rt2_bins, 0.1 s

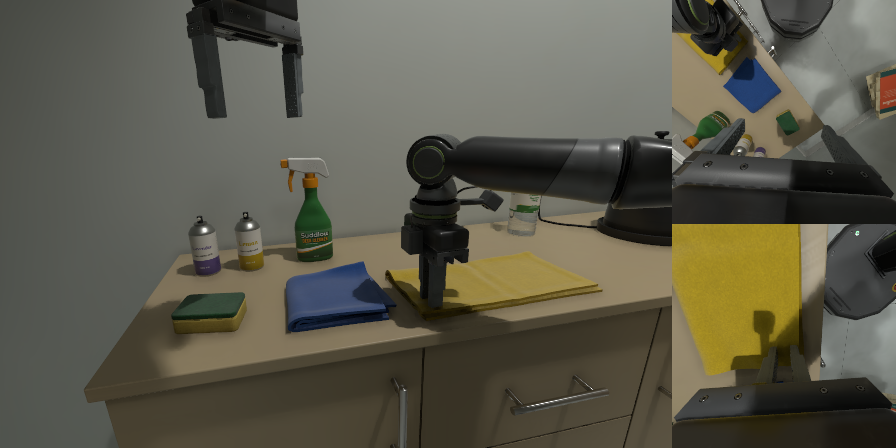R 445 -217 26, -1 0 -100, -73 69 0, 17. L 599 -42 309, 0 0 -100, 0 100 0, 110. Camera 299 244 286, 55 -79 -29, -83 -56 -4

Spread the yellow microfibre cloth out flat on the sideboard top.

0 128 128 128 128 128 128 217 128 128 128 128 128 128 0
